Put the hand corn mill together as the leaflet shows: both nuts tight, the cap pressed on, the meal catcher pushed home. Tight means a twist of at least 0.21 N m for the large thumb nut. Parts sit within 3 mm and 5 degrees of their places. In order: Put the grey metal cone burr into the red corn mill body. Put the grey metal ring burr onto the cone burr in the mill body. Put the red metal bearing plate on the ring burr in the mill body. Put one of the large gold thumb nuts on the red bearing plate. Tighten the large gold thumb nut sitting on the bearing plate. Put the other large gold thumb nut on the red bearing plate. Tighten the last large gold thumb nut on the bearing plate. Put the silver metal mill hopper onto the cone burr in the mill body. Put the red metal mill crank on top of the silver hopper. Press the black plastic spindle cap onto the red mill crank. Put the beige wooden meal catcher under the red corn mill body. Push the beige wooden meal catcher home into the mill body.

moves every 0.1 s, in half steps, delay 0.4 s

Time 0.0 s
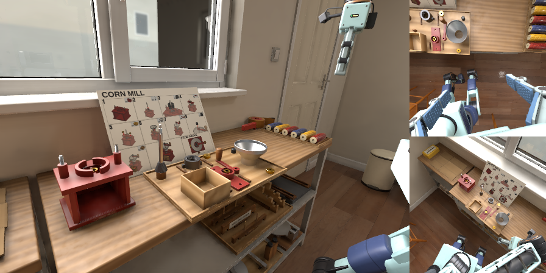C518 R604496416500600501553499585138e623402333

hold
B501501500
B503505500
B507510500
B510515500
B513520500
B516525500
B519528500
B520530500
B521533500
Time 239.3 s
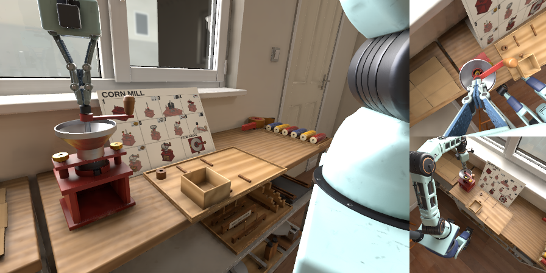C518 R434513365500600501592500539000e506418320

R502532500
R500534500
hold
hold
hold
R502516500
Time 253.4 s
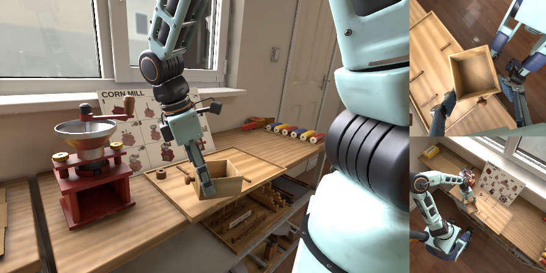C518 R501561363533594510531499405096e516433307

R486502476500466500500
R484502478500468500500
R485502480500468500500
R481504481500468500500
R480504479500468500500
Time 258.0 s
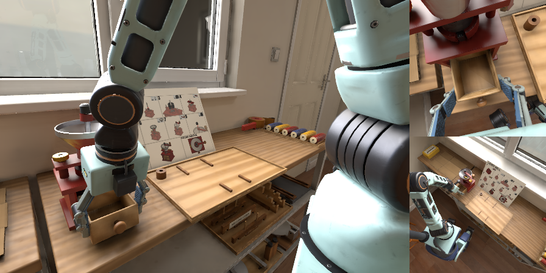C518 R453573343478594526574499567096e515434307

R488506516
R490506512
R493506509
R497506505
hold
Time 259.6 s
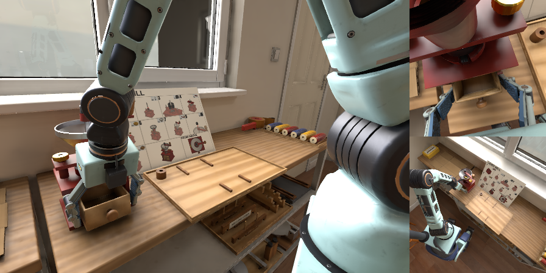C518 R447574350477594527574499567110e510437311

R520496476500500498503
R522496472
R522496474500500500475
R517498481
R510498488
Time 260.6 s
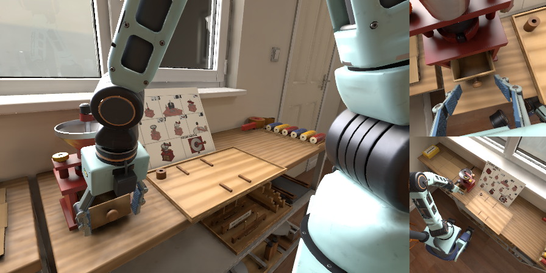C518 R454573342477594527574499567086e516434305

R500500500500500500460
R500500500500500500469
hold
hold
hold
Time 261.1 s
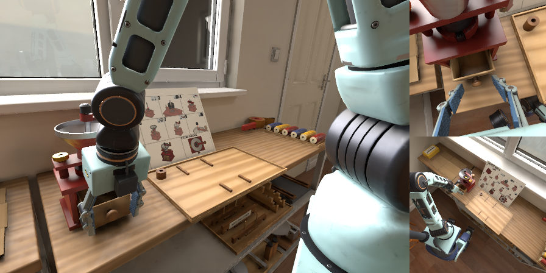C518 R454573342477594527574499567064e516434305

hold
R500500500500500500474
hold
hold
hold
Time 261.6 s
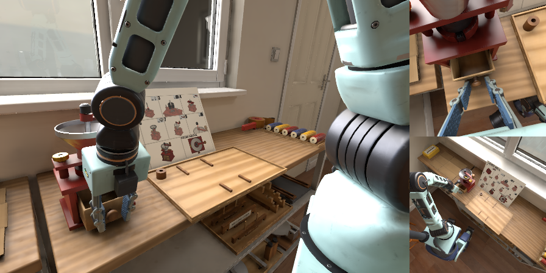C518 R454573342477594527574499567040e516434305

hold
hold
R500500500500500500490
R496500503
R493500505
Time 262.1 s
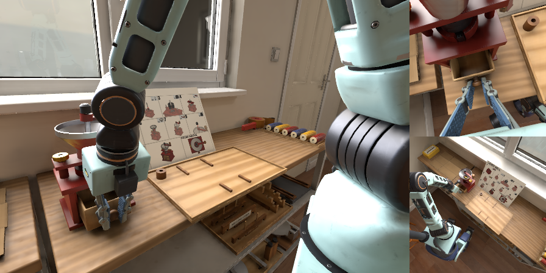C518 R454573342477594527574499567022e516434305

R491500509
R490500514
R488500514
R486500514
R488500514
R490500514
R490500512
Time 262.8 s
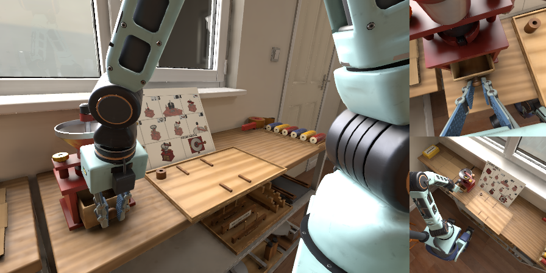C518 R452573344478594527574499567022e514434307

R490500512
R491500509
R493500507
R493500507
R495500505
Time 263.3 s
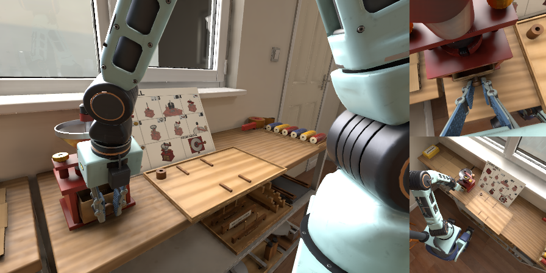C518 R449573347478594527575499567022e513435309

hold
hold
R498500502
hold
R498500502
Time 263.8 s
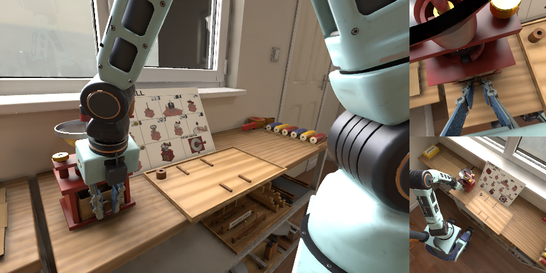C518 R447573349478594527575499567022e512436311

R498500502
R496500503
R496498503
R497498505
hold
hold
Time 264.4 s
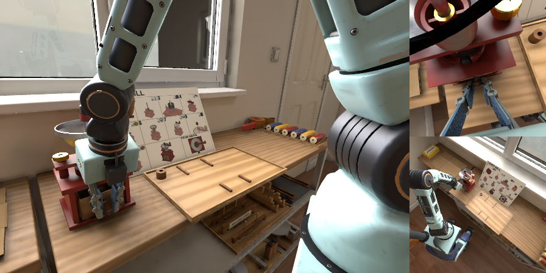C518 R447573350477594527574499567022e511436311

R495500507
hold
R495500509
R495500509
hold
R495500509
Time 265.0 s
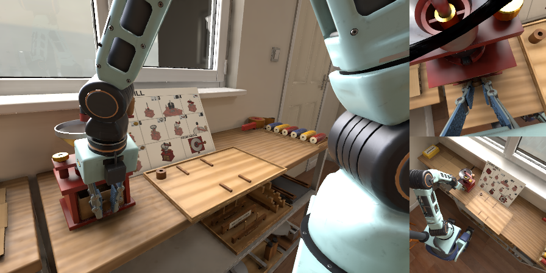C518 R447573350478594526574499567022e511436311

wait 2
R497500507
R499500504
R501500504
R502500502
R502500500
R502500498
R503500495
hold
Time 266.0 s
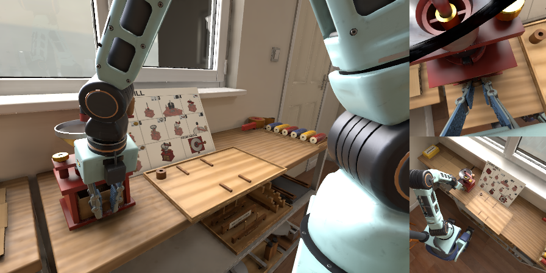C518 R447573350477594527574499567022e511436311

hold
hold
R502500498
R504500497
R504500497
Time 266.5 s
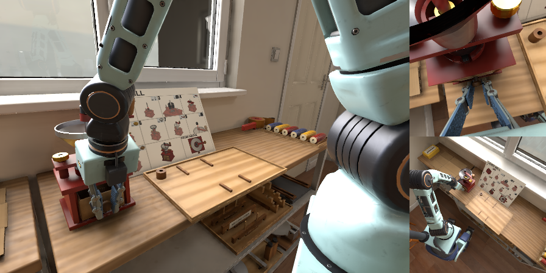C518 R447573349477594527574499567022e512436310

hold
R502500498
hold
hold
hold
R499500504
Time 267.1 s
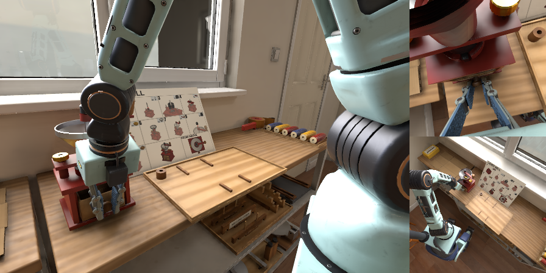C518 R448573349477594527574499567022e512436310

R495500507
R495500507
R497500505
R497498505
R495498505
R495500505
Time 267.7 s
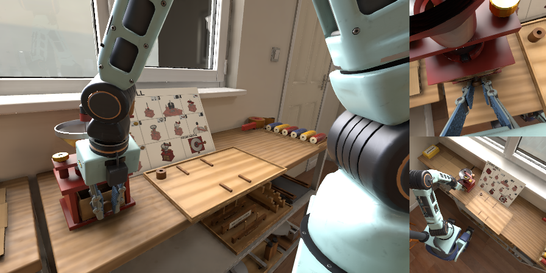C518 R447573349477594527575499567022e512436310

R495500507
R493500507
hold
hold
hold
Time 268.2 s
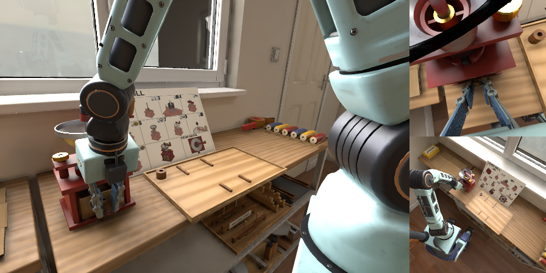C518 R447573350478594526574499567022e511436311

R493500509
hold
hold
R495500505
R498500502500500500526
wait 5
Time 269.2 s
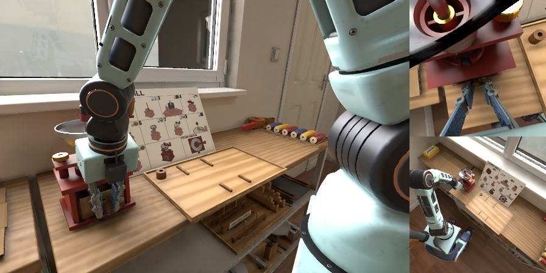C518 R447572350478594526574499567029e511436312

R510496488500500500503
R520490476500500500507
R530482471
R536476472500500500503
R543464489
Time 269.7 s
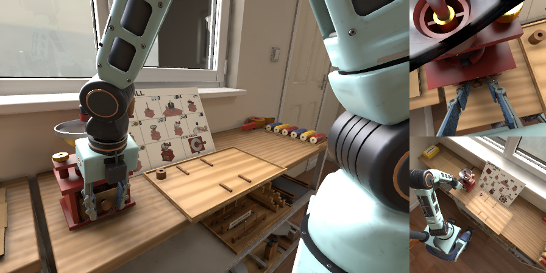C518 R447573350478594526574499567048e511436312

R546454511500500500503
R549448525
R547446527500500500503
R543448527
R541452526500500498503
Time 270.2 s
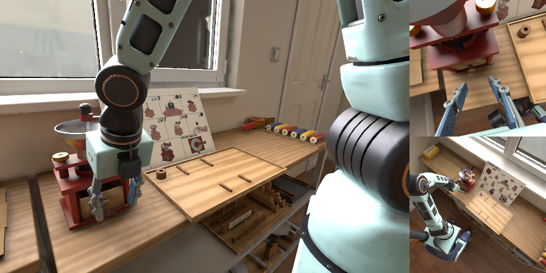C518 R456565345477594527574499567062e522431308

R534458521
R529466518
R522474513
R516482510
R509492505
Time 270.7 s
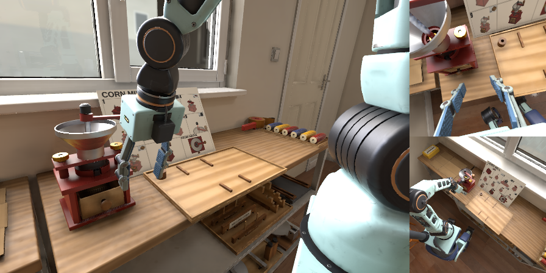C518 R469550352477594526574500567069e546425309

R502498502
hold
hold
hold
hold
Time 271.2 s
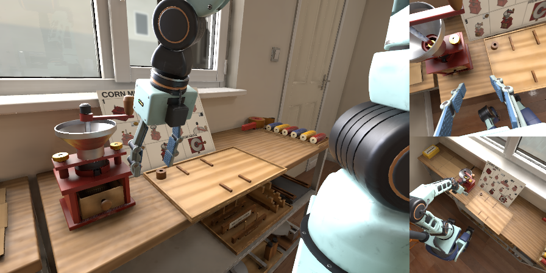C518 R473546354477594526574499567069e552424309

hold
hold
hold
hold
hold
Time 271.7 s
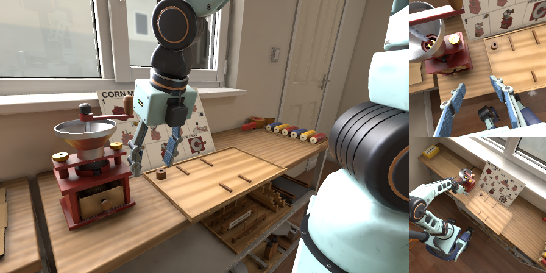C518 R473546354477594526574499567069e552424309

hold
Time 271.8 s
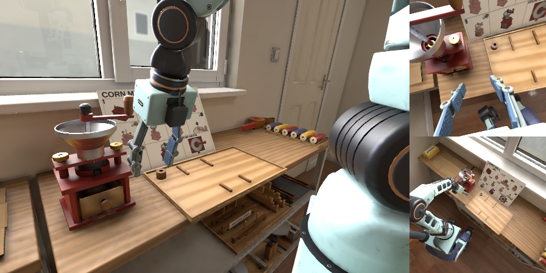C518 R473546354477594526574499567069e552424309

hold
hold
hold
hold
hold
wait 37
done
